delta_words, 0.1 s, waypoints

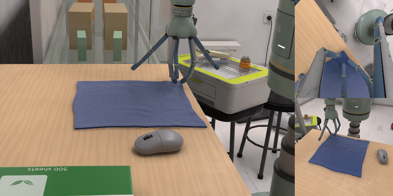R 111 447 1248, 0 100 0, 12 0 -99, 25, tips 0 -20 191, 134 -44 169, 11 15 191, -11 15 191, -134 -44 169. Camera 470, 1 38 92, 100 -4 0

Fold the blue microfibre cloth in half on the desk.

R down 3 tipaway 0 open 3t500499500i504499496m501501500r499501500l495499495
